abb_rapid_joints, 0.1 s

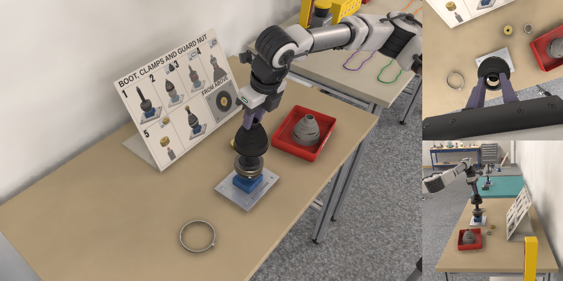R joints 57 102 -79 99 -88 97 -100, 773 -77 1092, 16 -12 -98, -59 -80 0, 28. Torso joints 687. Base. Camera 722 601 1674, 16 -70 -69, -98 -21 -2
MoveAbsJ [56.8,101.7,-78.8,99.2,-87.8,96.9,-100.4], vmax, fine, tool0;
g_MoveTo 28.0;
Set_torso [687.4];
Set_base [0.0,0.0,0.0];

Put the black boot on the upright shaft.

MoveAbsJ [57.2,100.4,-80.3,100.4,-89.2,95.5,-99.9], vmax, fine, tool0;
g_MoveTo 19.6;
Set_base [-0.1,0.0,0.0];
